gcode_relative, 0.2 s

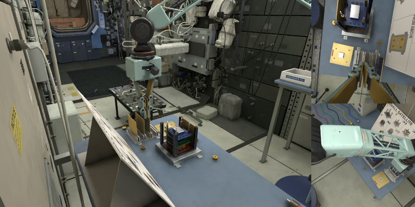R 914 -450 926, 0 0 -100, 100 0 0, 1. Camera 1262 250 1327, -45 -79 -42, -87 50 -1

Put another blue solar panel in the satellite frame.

G91 G1 X0.0 Y-0.1 Z21.4 A0.0 B0.0 C0.0 S0.0
